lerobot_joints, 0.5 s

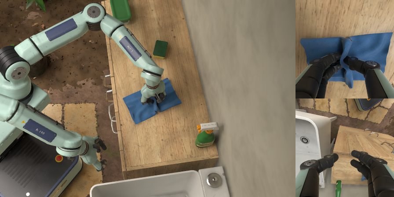R joints -61 57 -38 98 -124 -38 46, 560 178 943, 18 31 -93, -79 61 5, 36, tips 0 -30 176, 15 28 178, -15 29 178. L joints 73 64 74 90 -114 95 49, 556 561 841, 2 3 -100, -45 -89 -4, 0, tips 0 7 172, 15 -10 176, -15 -10 176. Torso joints 533. Camera 1002 -119 2509, -25 36 -90, 81 59 1
{"right_j1.pos": -61.2, "right_j2.pos": 57.1, "right_j3.pos": -37.8, "right_j4.pos": 98.1, "right_j5.pos": -123.5, "right_j6.pos": -37.9, "right_j7.pos": 46.2, "right_grip.pos": 24, "right_thumb_x.pos": 0.0, "right_thumb_y.pos": -30.1, "right_thumb_z.pos": 176.4, "right_index_x.pos": 15.2, "right_index_y.pos": 28.2, "right_index_z.pos": 178.1, "right_middle_x.pos": -15.2, "right_middle_y.pos": 28.7, "right_middle_z.pos": 177.9, "left_j1.pos": 73.0, "left_j2.pos": 64.5, "left_j3.pos": 74.0, "left_j4.pos": 90.0, "left_j5.pos": -114.3, "left_j6.pos": 94.7, "left_j7.pos": 49.3, "left_grip.pos": 0, "left_thumb_x.pos": 0.0, "left_thumb_y.pos": 7.0, "left_thumb_z.pos": 172.4, "left_index_x.pos": 15.2, "left_index_y.pos": -10.5, "left_index_z.pos": 176.0, "left_middle_x.pos": -15.2, "left_middle_y.pos": -9.8, "left_middle_z.pos": 175.8, "t1.pos": 533.2}

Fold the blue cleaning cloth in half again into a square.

{"right_j1.pos": -61.2, "right_j2.pos": 57.1, "right_j3.pos": -37.8, "right_j4.pos": 98.1, "right_j5.pos": -123.5, "right_j6.pos": -37.9, "right_j7.pos": 46.3, "right_grip.pos": 24, "right_thumb_x.pos": 0.0, "right_thumb_y.pos": -29.3, "right_thumb_z.pos": 176.3, "right_index_x.pos": 15.2, "right_index_y.pos": 27.7, "right_index_z.pos": 178.0, "right_middle_x.pos": -15.2, "right_middle_y.pos": 28.1, "right_middle_z.pos": 177.8, "left_j1.pos": 72.4, "left_j2.pos": 61.6, "left_j3.pos": 74.6, "left_j4.pos": 88.5, "left_j5.pos": -110.8, "left_j6.pos": 96.8, "left_j7.pos": 46.4, "left_grip.pos": 0, "left_thumb_x.pos": 0.0, "left_thumb_y.pos": -12.0, "left_thumb_z.pos": 162.3, "left_index_x.pos": 15.2, "left_index_y.pos": 8.5, "left_index_z.pos": 168.1, "left_middle_x.pos": -15.2, "left_middle_y.pos": 7.1, "left_middle_z.pos": 168.6, "t1.pos": 533.2}
